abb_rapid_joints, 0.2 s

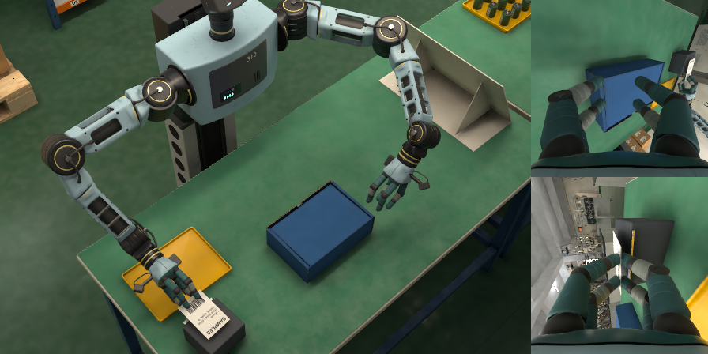R joints 67 97 -126 110 -85 -43 -18, 432 -442 899, 96 9 -25, -25 -3 -97, 0, tips 19 -4 130, 19 5 131, -19 6 130, -19 -4 131. L joints 91 39 -110 73 -45 56 -74, 562 120 954, 0 -61 -79, 1 -79 61, 39, tips 18 28 131, 19 -28 131, -19 -28 132, -19 28 131. Torso joints 734. Base. Camera 1193 -817 2500, -46 39 -80, 65 76 -1
T_ROB_R: MoveAbsJ [67.2,96.6,-125.6,110.2,-85.5,-43.0,-17.8], vmax, fine, tool0;
T_ROB_R: g_MoveTo 0.0;
T_ROB_R: Set_thumb [18.6,-4.3,129.9];
T_ROB_R: Set_index [18.6,5.4,131.2];
T_ROB_R: Set_middle [-18.6,5.6,130.2];
T_ROB_R: Set_ring [-18.6,-4.4,130.7];
T_ROB_L: MoveAbsJ [91.3,39.1,-109.5,72.9,-45.0,56.3,-74.0], vmax, fine, tool0;
T_ROB_L: g_MoveTo 39.4;
T_ROB_L: Set_thumb [18.5,27.7,131.4];
T_ROB_L: Set_index [18.6,-27.9,131.1];
T_ROB_L: Set_middle [-18.6,-27.9,131.5];
T_ROB_L: Set_ring [-18.6,28.0,130.9];
Set_torso [733.7];
Set_base [0.0,0.0,0.0];

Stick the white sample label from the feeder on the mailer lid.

T_ROB_R: MoveAbsJ [67.4,98.1,-124.7,111.4,-85.9,-41.7,-17.9], vmax, fine, tool0;
T_ROB_R: Set_thumb [18.5,18.8,114.9];
T_ROB_R: Set_index [18.6,-32.5,101.2];
T_ROB_R: Set_middle [-18.6,-27.9,103.6];
T_ROB_R: Set_ring [-18.6,30.8,102.9];
T_ROB_L: g_MoveTo 39.2;
T_ROB_L: Set_thumb [18.5,27.8,131.3];
T_ROB_L: Set_index [18.6,-28.0,131.0];
T_ROB_L: Set_middle [-18.6,-27.8,131.6];
T_ROB_L: Set_ring [-18.6,28.1,130.9];
Set_base [0.2,0.0,0.0];
